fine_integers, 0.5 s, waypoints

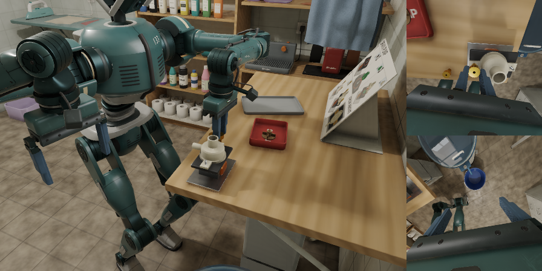R 382 -381 214, 0 0 -100, 0 -100 0, 110. L 426 11 112, 0 0 -100, 13 -99 0, 24. Base. Camera 857 -560 560, -55 64 -54, 76 65 0
38165,-38117,21418,-31414,12,-6,11000,42648,1054,11245,-31347,-2056,73,2427,0,0,0

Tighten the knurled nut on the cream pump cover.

38141,-38118,21401,-31416,13,-4,11000,42615,1144,11338,-26875,16369,-24,1436,-9,2,0
